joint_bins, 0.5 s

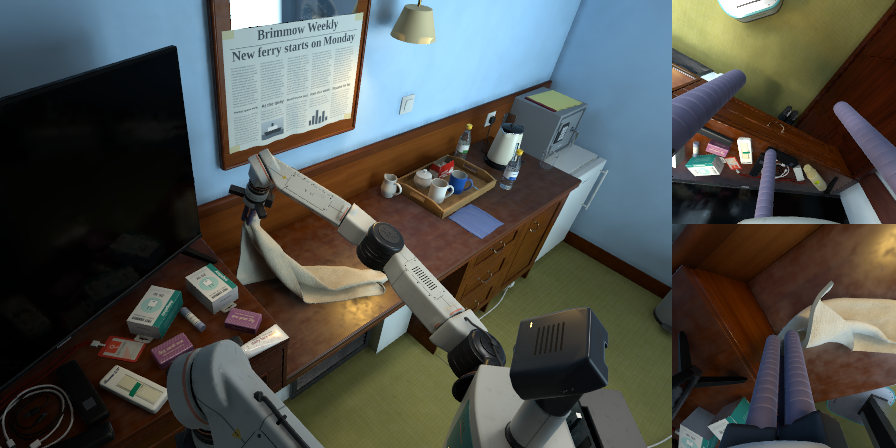R joints 111 49 89 34 44 112 -24, 736 -674 306, 27 -18 -95, -48 -87 2, 9. L joints 152 22 51 72 10 -128 82, 574 147 481, 0 0 -100, 0 100 0, 116. Torso joints 650. Camera 453 425 1205, 0 -78 -62, -99 -7 9

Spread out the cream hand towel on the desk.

127 127 132 125 124 130 186 12 128 128 128 128 128 128 128 255 128
